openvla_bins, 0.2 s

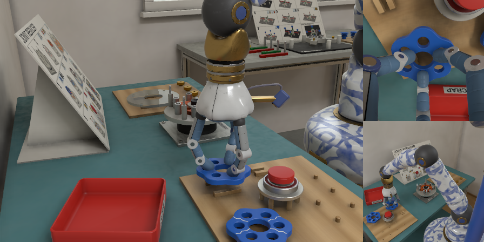R 72 73 657, 2 93 36, -51 32 -80, 29, tips 0 -21 145, 20 11 145, -21 11 145. Base. Camera 361, -3 -93 -36

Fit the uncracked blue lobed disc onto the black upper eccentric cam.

126 112 137 128 131 129 24 128 128 128 128 128 128 128 128 128 128 128 128
